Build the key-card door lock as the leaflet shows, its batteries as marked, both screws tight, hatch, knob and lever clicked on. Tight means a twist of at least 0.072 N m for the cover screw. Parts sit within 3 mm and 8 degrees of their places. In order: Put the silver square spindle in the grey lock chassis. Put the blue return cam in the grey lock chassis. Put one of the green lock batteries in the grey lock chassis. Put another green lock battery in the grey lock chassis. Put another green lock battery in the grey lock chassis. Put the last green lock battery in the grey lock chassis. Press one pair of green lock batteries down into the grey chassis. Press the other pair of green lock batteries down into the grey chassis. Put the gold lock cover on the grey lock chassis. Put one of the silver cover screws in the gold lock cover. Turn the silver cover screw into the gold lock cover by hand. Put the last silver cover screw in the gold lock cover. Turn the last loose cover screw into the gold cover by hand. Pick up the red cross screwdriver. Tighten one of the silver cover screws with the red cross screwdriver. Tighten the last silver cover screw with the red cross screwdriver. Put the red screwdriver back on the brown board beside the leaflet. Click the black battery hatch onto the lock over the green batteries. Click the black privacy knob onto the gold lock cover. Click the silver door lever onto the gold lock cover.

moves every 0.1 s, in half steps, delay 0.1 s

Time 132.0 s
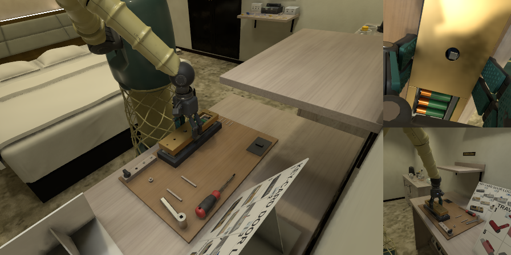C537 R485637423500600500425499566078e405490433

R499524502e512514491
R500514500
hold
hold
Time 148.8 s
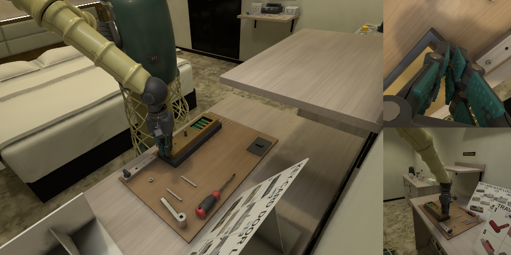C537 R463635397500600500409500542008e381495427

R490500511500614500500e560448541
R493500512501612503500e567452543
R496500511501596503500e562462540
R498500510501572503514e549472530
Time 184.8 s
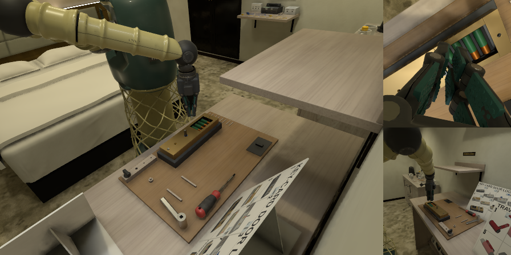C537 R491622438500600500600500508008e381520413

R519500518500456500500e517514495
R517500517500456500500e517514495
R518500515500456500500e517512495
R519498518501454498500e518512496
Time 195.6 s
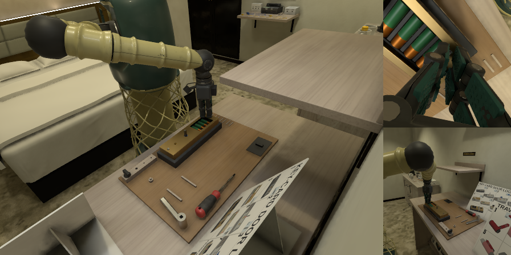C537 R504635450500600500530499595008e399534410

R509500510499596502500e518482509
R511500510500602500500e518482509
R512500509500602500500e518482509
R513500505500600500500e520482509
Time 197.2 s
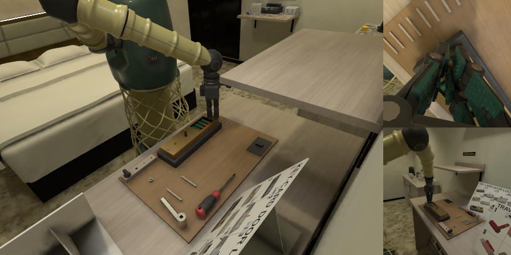C537 R511635447500600501472501404008e413512422

R493500491499610502500e515456529
R490500492500610500500e516454531
R489500494499610502500e519450537
R488500498499610502500e526448541
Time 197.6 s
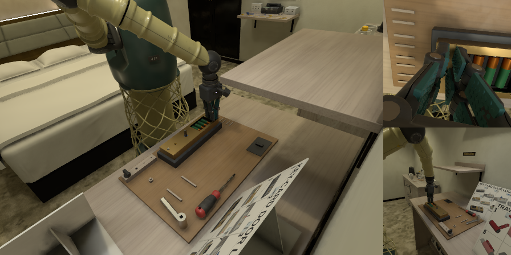C537 R509635445501600501410501456008e416503428

R487500502499612502500e528446546
R486500503499614502500e533444555
R487500506499606502500e535450555
R492500505499582502500e532460548
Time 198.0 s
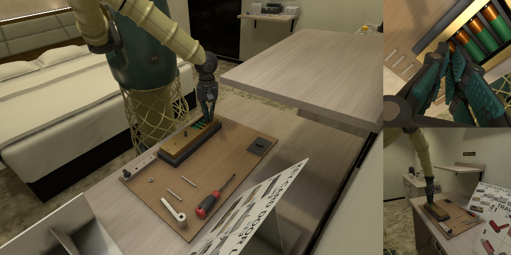C537 R506635445501600501408500539008e422491439

R496500505499554502515e523474532
R499500504499526502510
hold
hold
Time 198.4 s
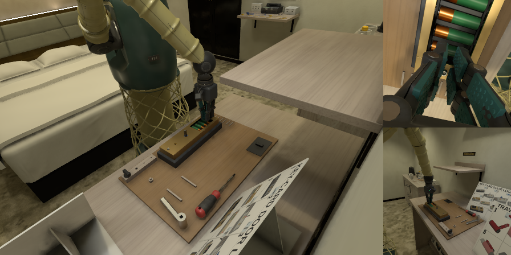C537 R505635446500600500426500568018e426488444

hold
hold
R503500497500472500500
R506500496500440500500e475530463
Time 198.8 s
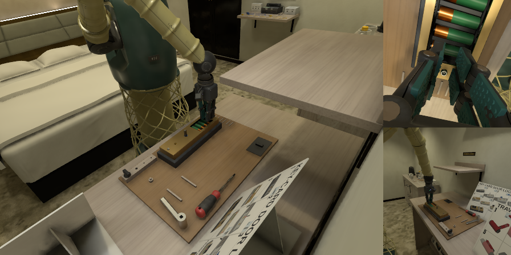C537 R505635446500600500424500566018e425489442

R508500495500414500503
R512500496500398500500e467550445
R515498499500390500500e469556446
R515500501500388500495e474554454
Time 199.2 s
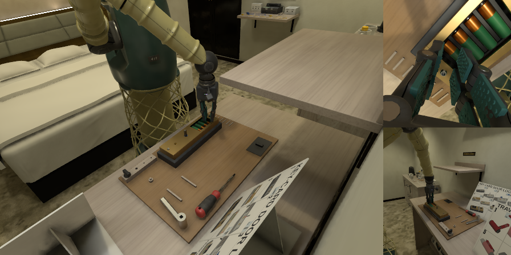C537 R507635445500600500400500503021e418499431

R513502505500390500500e480552461
R512502509500390500500e483550464
R511500510500390500500e486544469
R509500512500392500500e488542474
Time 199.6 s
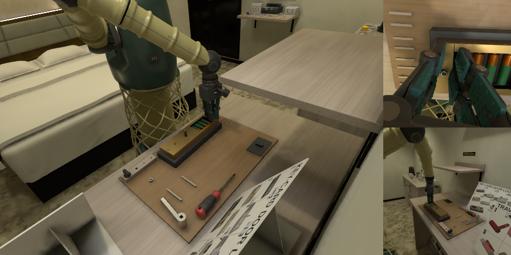C537 R510635445500600500431500427016e414510423

R506500513500394500500e489536479
R502500513500392500500e487538478
R499500515500392500500e488534481
R497500514500394500500e489532483
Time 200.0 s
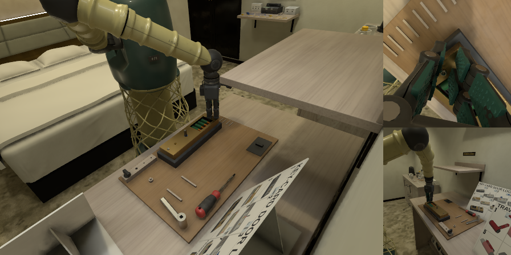C537 R511635448500600500506500400016e411518419

R497500514500394500500e487532483
R493500512500394500500e486530484
R490500509500394500500e486526486
R488500509500394500500e482528485
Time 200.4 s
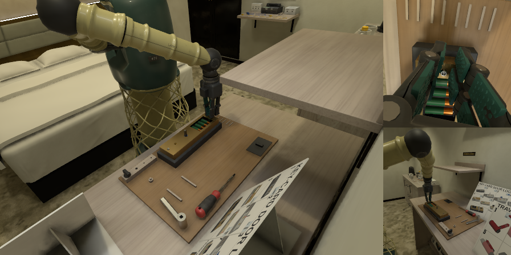C537 R510635451500600500576500436016e408524415

R489500507500396500500e485524488
R489502502500398500500e483526488
R488500498500400500500e479522488
R486500497500398500500e481524489
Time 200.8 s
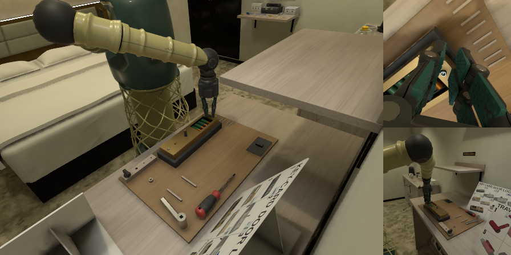C537 R508635452500600500600500509016e404529412

R486500497500398500500e481524489
R489500494500398500500e482518491
R493502491500400500500e484518492
R493500489500402500500e486520493
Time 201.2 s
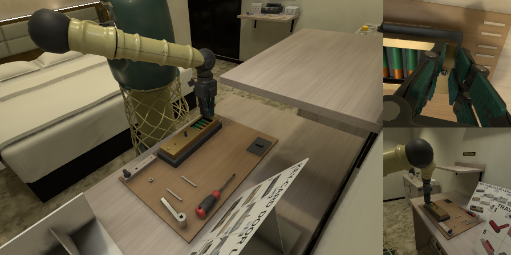C537 R505635451500600500565500576016e400534410

R495500490500412500500e488516493
R497500490500424500484e491516495
R499500496500448500500e495512496
hold
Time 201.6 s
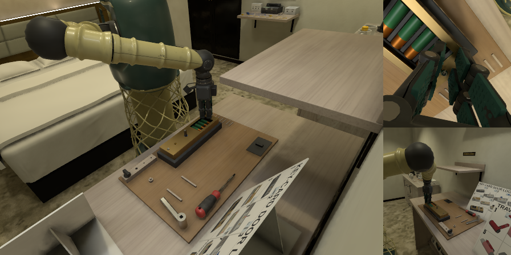C537 R504635449500600500508500600013e398537409

R500500500500496500500
hold
R501500503500516500500
R501500504500540500500
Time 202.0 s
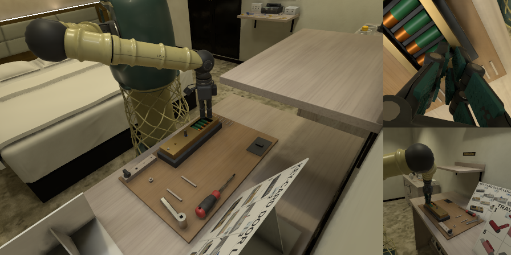C537 R504635449500600500505500600008e398537409

R503500510500566500500e509488505
R505500510500586500500e512488507
R509500512500596500500e516482508
R509500510500600500500e518482509
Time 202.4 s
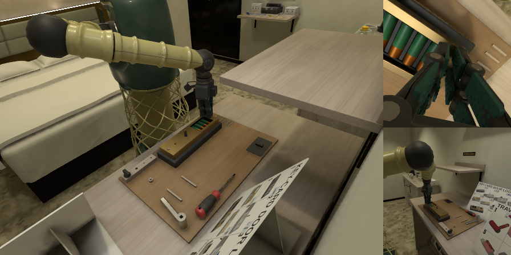C537 R505635451500600500556500583008e400533411

R512500509500600500500e518482509
R512500507500600500500e518482509
R514498503500600500500e518480509
R513498500501602498500e516480510
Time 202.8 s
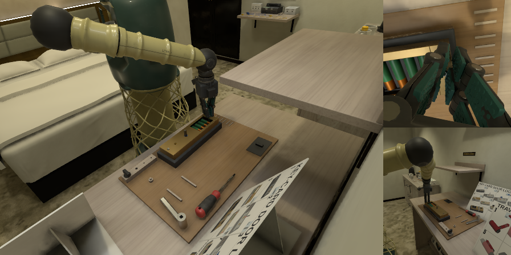C537 R507635452500600500598500521008e405529413

R513498498501604498500e517476512
R512498496500604500500e517476512
R513498494500604500500e518474515
R512498491498606499500e517468517
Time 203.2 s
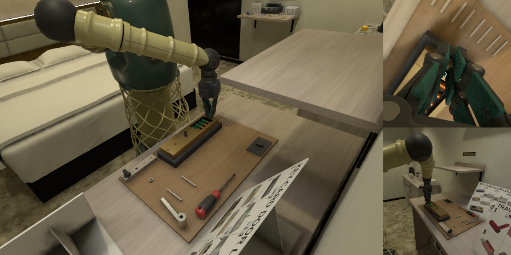C537 R510635451500600501584500446008e408524415

R508498490497606501500e517470517
R506498489497604501500e515470516
R505500487498606499500e513466517
R500500487498610499500e512464519
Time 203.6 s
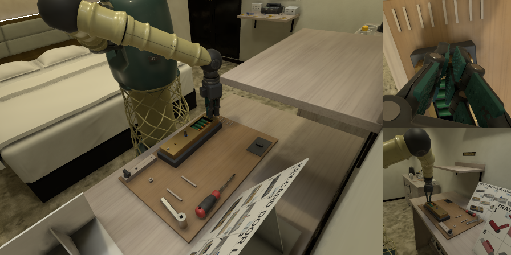C537 R511636449500600500519500402008e411518419

R498500487500610500500e511462521
R496500488500608500500e513458524
R493498489499610502500e514458526
R491498490499610502500e515456529
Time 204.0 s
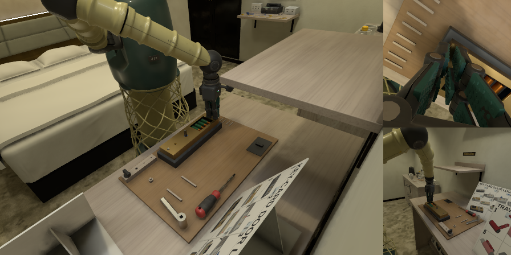C537 R510636446501600500440501420008e414510423

R489498494499610502500e517452534
R487498495499608502500e521448537
R487498500499608502500e523446542
R487498502499610502500e528448546
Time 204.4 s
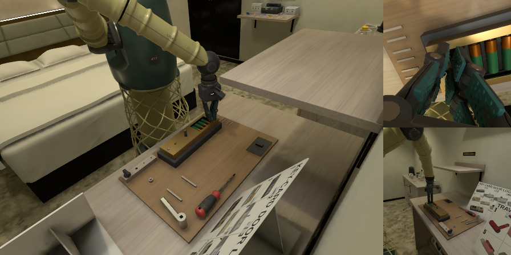C537 R507636444500600501400500490008e417499431

R488498504499598502500e528454546
R492498505499574502514e524464539
R496498505499546502510e516478525
R497500501500518500500
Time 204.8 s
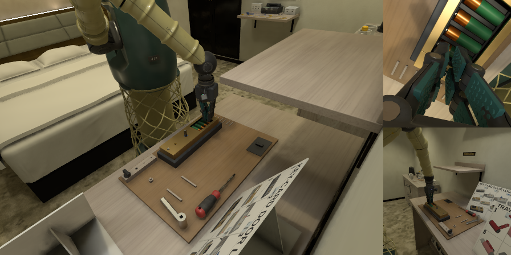C537 R505635446500600500415500553019e422491439

R498500499500504500500
hold
R502500501
R502500501
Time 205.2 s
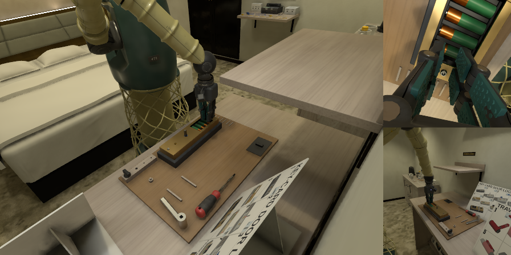C537 R505635446500600500418500557018e422491439

hold
hold
R500500500500496500503
R503500499500474500503
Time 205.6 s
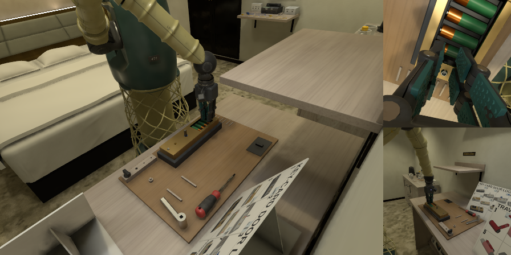C537 R505635445500600500417500556018e422491439

R507500498500448500497
R511500498500422500500e476540460
R511500498500400500500e472552449
R513500500500392500500e474552454
